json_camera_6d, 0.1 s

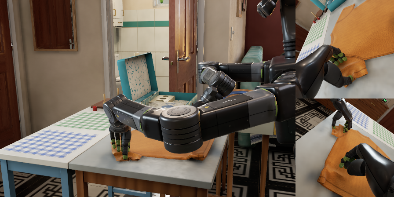R 147 138 1179, -4 100 5, -95 -5 31, 0, tips 15 64 113, 22 46 122, 4 51 123, -12 51 122, -28 53 110. L -78 193 1182, 2 97 24, 3 24 -97, 48, tips 15 -16 124, 21 -77 125, 4 -80 125, -12 -77 122, -28 -78 109. Base. Camera 460, -2 -98 -22
{"right": {"position": [0.147, 0.138, 1.179], "rotation": [-0.309, 0.030, -0.951, -0.950, -0.053, 0.307], "gripper": 0.000, "thumb": [0.015, 0.064, 0.113], "index": [0.022, 0.046, 0.122], "middle": [0.004, 0.051, 0.123], "ring": [-0.012, 0.051, 0.122], "little": [-0.028, 0.053, 0.110]}, "left": {"position": [-0.078, 0.193, 1.182], "rotation": [0.999, -0.026, 0.021, 0.026, 0.237, -0.971], "gripper": 0.048, "thumb": [0.015, -0.016, 0.124], "index": [0.021, -0.077, 0.125], "middle": [0.004, -0.080, 0.125], "ring": [-0.012, -0.077, 0.122], "little": [-0.028, -0.078, 0.109]}, "base": [0.000, 0.000, 0.000]}

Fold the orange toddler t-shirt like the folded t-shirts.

{"right": {"position": [0.147, 0.138, 1.180], "rotation": [-0.309, 0.029, -0.951, -0.950, -0.053, 0.307], "gripper": 0.000, "thumb": [0.019, 0.074, 0.106], "index": [0.019, 0.035, 0.116], "middle": [0.005, 0.044, 0.120], "ring": [-0.012, 0.051, 0.122], "little": [-0.028, 0.053, 0.110]}, "left": {"position": [-0.078, 0.197, 1.186], "rotation": [0.999, -0.029, 0.020, 0.026, 0.242, -0.970], "gripper": 0.043, "thumb": [0.016, -0.018, 0.124], "index": [0.021, -0.076, 0.125], "middle": [0.004, -0.077, 0.125], "ring": [-0.012, -0.073, 0.122], "little": [-0.028, -0.075, 0.109]}, "base": [0.000, 0.000, 0.000]}
